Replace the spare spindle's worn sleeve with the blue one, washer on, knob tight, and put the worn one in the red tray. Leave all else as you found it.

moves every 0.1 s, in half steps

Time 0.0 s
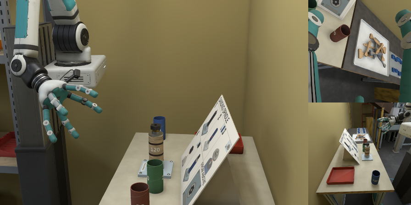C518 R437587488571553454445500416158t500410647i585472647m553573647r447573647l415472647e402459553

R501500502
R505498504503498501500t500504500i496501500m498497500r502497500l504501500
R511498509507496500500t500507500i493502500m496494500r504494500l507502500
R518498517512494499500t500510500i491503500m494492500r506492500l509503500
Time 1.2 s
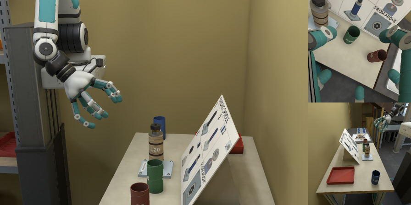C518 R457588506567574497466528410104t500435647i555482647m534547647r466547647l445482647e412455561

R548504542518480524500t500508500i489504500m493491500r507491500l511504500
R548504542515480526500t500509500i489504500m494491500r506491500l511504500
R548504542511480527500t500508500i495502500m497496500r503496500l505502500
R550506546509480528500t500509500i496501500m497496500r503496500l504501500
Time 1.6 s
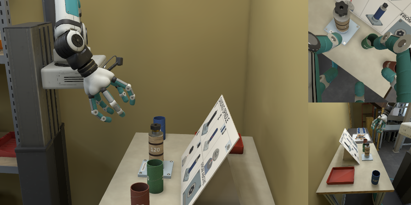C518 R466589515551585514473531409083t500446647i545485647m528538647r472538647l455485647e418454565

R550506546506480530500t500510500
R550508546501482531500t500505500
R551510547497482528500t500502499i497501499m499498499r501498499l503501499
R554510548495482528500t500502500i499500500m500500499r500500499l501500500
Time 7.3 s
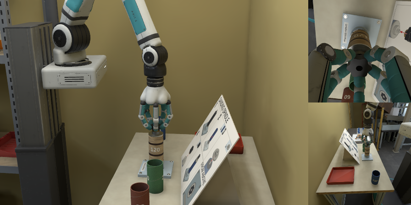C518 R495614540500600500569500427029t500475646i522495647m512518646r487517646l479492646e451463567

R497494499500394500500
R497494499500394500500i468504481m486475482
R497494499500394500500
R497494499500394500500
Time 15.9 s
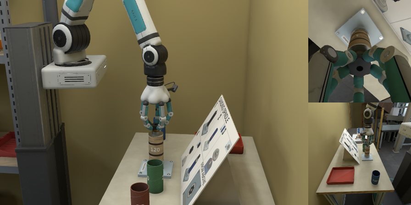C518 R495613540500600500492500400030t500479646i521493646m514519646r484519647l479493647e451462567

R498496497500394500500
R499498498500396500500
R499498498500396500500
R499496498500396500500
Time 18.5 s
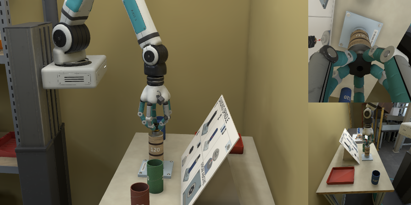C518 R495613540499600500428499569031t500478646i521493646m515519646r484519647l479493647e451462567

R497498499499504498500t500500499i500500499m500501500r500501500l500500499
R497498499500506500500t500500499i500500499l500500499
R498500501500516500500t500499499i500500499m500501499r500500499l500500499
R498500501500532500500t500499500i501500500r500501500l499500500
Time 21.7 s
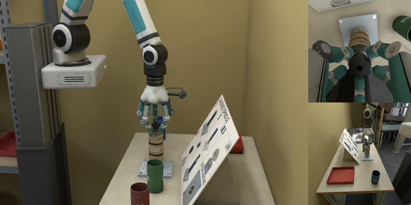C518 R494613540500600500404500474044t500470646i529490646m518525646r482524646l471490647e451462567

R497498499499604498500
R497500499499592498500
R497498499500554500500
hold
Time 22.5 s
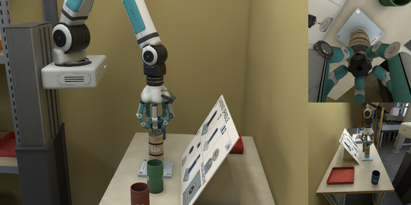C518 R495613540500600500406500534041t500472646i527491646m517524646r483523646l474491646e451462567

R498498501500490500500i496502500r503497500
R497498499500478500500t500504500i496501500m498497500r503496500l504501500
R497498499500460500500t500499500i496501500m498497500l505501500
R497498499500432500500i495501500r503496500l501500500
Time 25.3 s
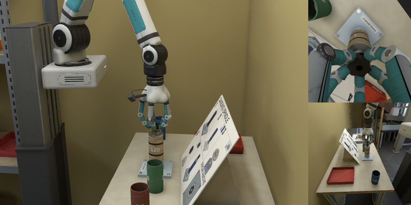C518 R495613540500600500522500598029t500477645i523493647m512520646r487518646l479493646e450462567

R497496499500394500500
R497496499500394500500
R498498497499396498500
R499498498499396498500
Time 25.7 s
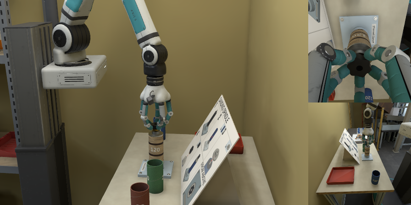C518 R494613540500600500447500585029t500477645i523493647m512520646r487518646l479493646e450462567

R499496498500422500500t500511495i476509486m490480488r515482487l521508487
R499498498500464500500
hold
hold
Rt500508496i483507491m493486492r510487492l515506492
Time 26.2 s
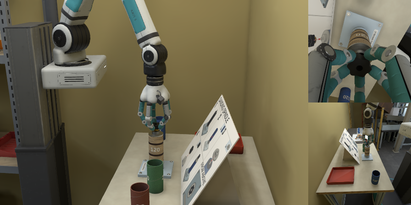C518 R494613540500600500427500568029t500477645i524493647m512520646r487518646l479493646e450462567

R499498498500504500500t500502499i495502498m498496498r503496498l505502498
R499498498500506500500t500499500i501500500m500501500r500501500l499500500
R499498498500510500500
R499498498500522500500t500499500m500500499r500500499
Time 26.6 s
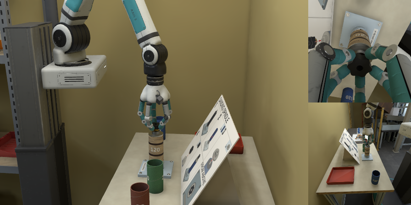C518 R494612540500600500431500573034t500475645i526492647m513522646r486520647l477493647e450462567

R497498499500540500500t500499500i500500499r499500500l500499500
R497498499500568500500t500497500i503499500m502502500r498501500l497498500
R497500499500592500500l497498499
R497500499500602500500t500498499
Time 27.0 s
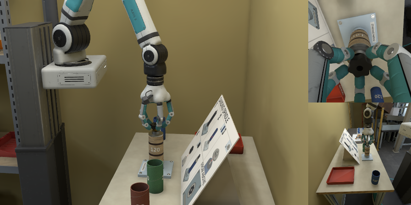C518 R494612540500600500479500598038t500472645i528492647m515523646r485521647l474492646e450462567

R497498499500604500500t500500499i501500500
R498498501500604500500t500501500r500500499
R498498501500604500500
R498500501500604500500t500500501i501499500m501501500r498502500l498500501
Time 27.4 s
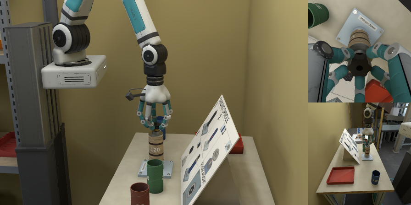C518 R494612540500600500553500585038t500473645i528492647m515524646r485522646l474491646e450462567

R499500498500606500500t500498501m502501500
R497498499500606500500
R497498499500604500500i500500499
R498498501500604500500
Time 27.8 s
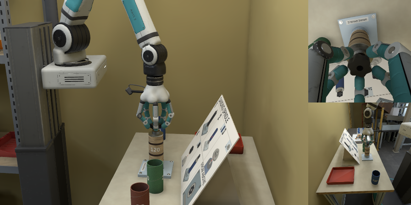C518 R494612540500600500597500524042t500471646i529491647m517524646r483523646l473491647e450462567

R498500501500604500500
R497498499500604500500t500499500
R497498499500604500500r500501500l499499500
R499498498500606500500
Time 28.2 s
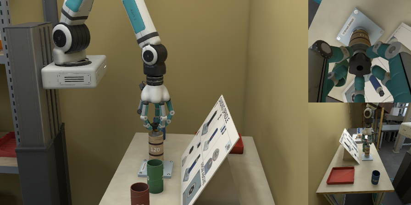C518 R494612540500600500586500449043t500470646i529491646m517524646r483524646l472491647e450462567

R498500501500606500500
R498500501500604500500
R498498501500604500500
R497498499500604500500
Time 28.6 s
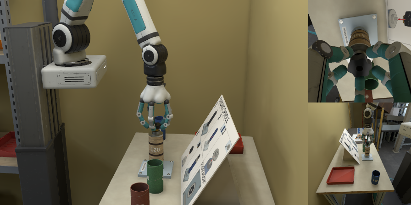C518 R494612540500600500526500403044t500470646i529491646m517524646r483524646l472490647e450462567

R497498499500604500500
R497498499500604500500
R499498498500606500500
R500500500500606500500
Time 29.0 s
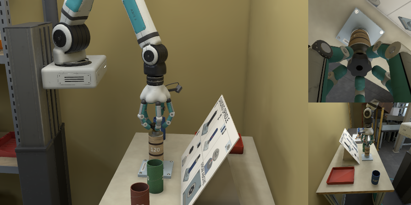C518 R494612540499600500450500413044t500470646i529491646m517524646r483524646l472490647e450462567

R498500501499604498500
R498498501499604498500
R497498499500604500500
R497498499500604500500
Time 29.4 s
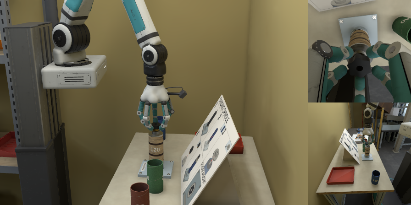C518 R494612540500600500404500472044t500470646i529491646m517524646r483524646l472490647e450462567

R497500499500604500500
R498498501500604500500
R498498501500578500500
R498498501500536500500
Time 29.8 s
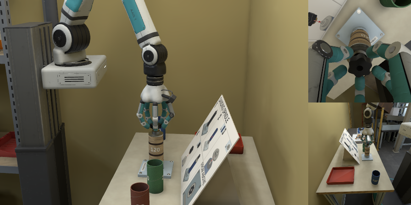C518 R494612540500600500406500534044t500470646i529491646m517524646r483524646l472490647e450462567

hold
hold
Ri499500500m500499500r501498500l502501500
R499500498500498500500t500503500i496501500m498497500r502496500l505502500
R499500498500496500500r502496500
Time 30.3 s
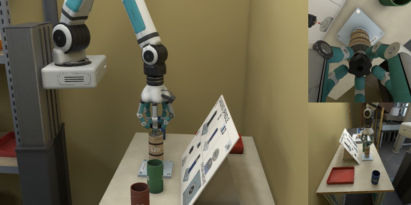C518 R495613540500600500406500534040t500472646i527491646m516523646r484522646l474491647e450462567

R497498499500490500500t500503501i496501500m498497501r503496500l505502500
R497498499500476500500t500503501i496501500m498497501r501500500l502501500
R497498499500460500500t500504500i496501500m498496500r500500499l500500499
R497498499500434500500t500505500i496501500m497495500r500501500l500501499
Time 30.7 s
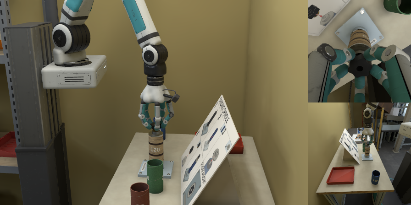C518 R495612540500600500401500512034t500475647i523493647m514520647r485521646l475491647e450462567

R497498499500410500500t500501500i499500500m499498499r500499500l502502499
R498498501500398500500t500506497i492502496m495493496r505493497l511504496
R497500502500394500500t500512494i485505492m491486491r510486492l519507491
R497500499502394499500t500517491i479506488m487481487r513482488l524508487
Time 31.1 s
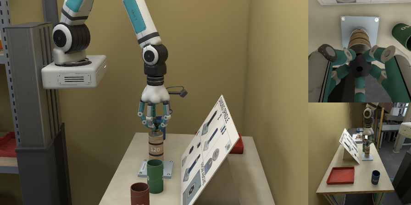C518 R495613540500600500419500441030t500476647i521494646m513518646r487519646l476492647e451462567

R497498499502396499500
R497498499500396500500r511483489
R497498499500394500500
R497498499500394500500
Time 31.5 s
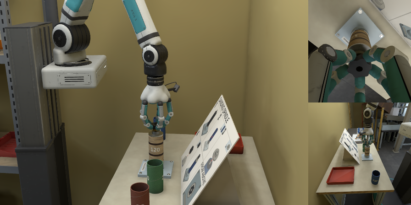C518 R495613540500600500483500401030t500477646i521493646m513518646r487519645l476492647e451462567

R497498499500396500500
R497496499500396500500
R497498499500394500500
R497498499502394499500r510483490l524506487
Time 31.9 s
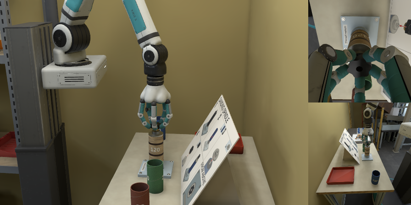C518 R495613540500600500557500418030t500477646i521493646m513518646r487519645l476492647e451462567

R497496499502396499500
R499498498500396500500
R499498498499394498500
R499496498499394498500
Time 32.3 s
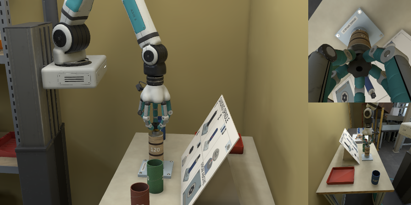C518 R494612540500600500598500481030t500477646i521493646m512518646r487519645l477492647e450462567

R499498498500396500500
R499498498500396500500
R499496498500396500500
R499498498500394500500
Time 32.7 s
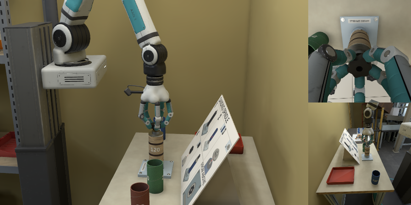C518 R494612540500600500584500555030t500477646i521493646m512518646r487519645l477492647e450462568

R499498498500394500500
R499496498500396500500
R500498500500396500500t500516491i480504488m488483488r510483490l524505487
R500498500500394500500
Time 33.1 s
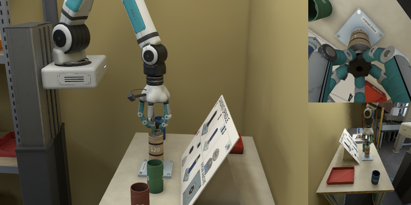C518 R494612540500600500521500598029t500476646i521493646m512518646r487519645l477491647e450462568

R500496500502394499500
R500496500500396500500
R500498500500396500500
R500498500500396500500
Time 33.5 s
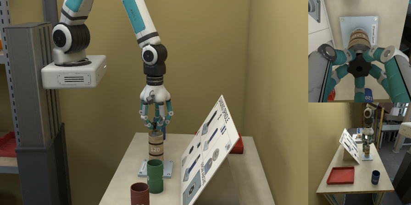C518 R494612540500600500447500585029t500476646i521493646m512518646r487519645l477491647e450462567

R500496500500422500500
R500498500500464500500
R498498501500490500500
hold
